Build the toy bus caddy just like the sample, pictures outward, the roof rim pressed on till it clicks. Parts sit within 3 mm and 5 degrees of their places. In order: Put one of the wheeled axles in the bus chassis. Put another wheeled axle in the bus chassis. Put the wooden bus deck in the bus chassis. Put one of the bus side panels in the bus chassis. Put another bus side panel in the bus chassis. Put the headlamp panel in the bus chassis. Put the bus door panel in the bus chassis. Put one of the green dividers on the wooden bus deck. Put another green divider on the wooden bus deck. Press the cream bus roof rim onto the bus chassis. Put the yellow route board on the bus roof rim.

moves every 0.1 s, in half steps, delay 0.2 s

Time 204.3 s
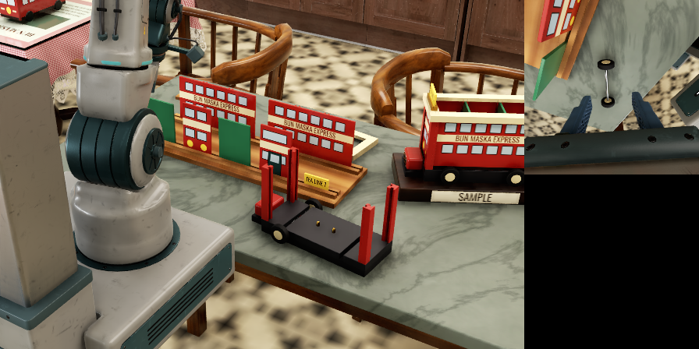C531 R437670574477597499503500400056e455542524

R502516500502502500500
hold
hold
hold
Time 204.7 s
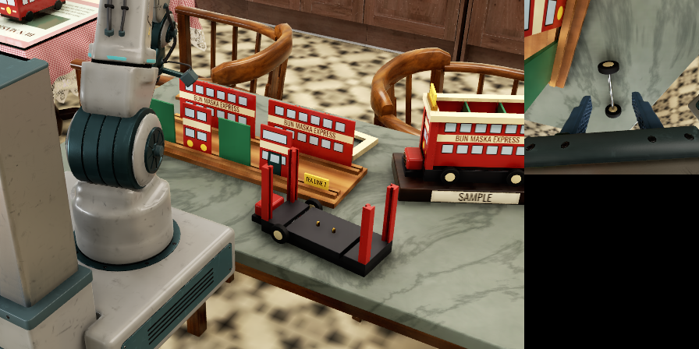C531 R436676575477597500499500400056e456544528

R510500501
R526500500
R536512500
R536532502
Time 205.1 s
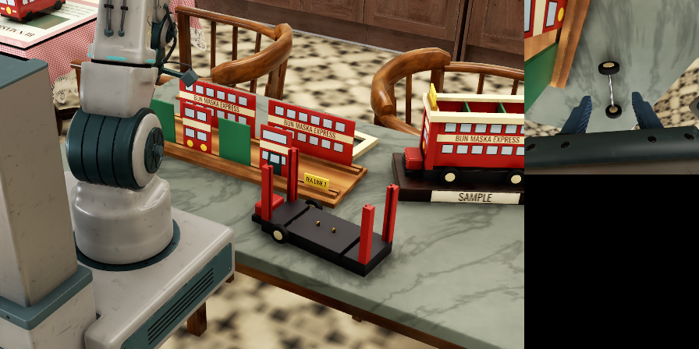C531 R437676575477597500499500400056e457544528

R526550502
R512558501
R504554498
R500538500
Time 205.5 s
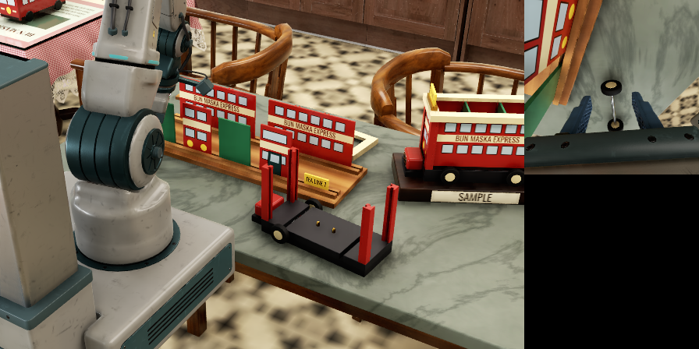C531 R443684575477597500499500400056e462550536

R500522500500502500485
hold
R500502498500500500500
hold
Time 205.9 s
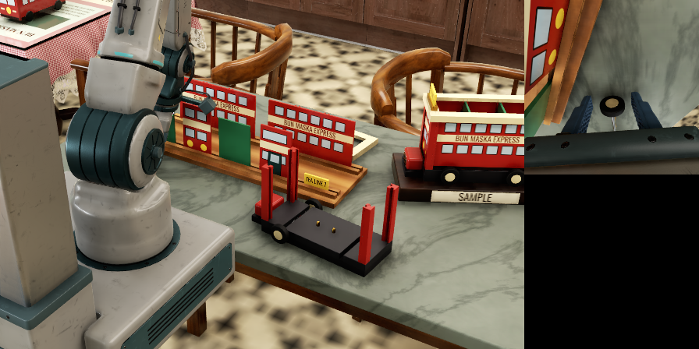C531 R443691575477597500499500400041e463553540

R500498500500500500493
hold
hold
R500500500
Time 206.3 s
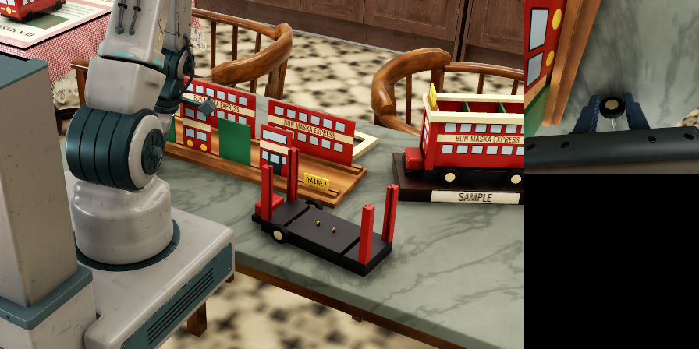C531 R443691575477597500499500400034e463553540

R500500500500500500494
hold
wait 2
R500490500
R500470500
